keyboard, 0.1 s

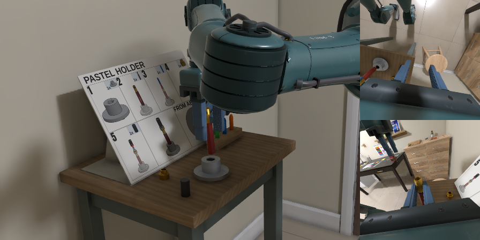R 49 329 1037, -45 26 -86, -88 3 47, 16. L 39 273 783, 0 100 0, -61 0 -79, 48. Base. Camera 484, -2 31 95, 100 6 0

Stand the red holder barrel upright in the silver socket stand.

R> d1 f1 w2 k1 j1 x7
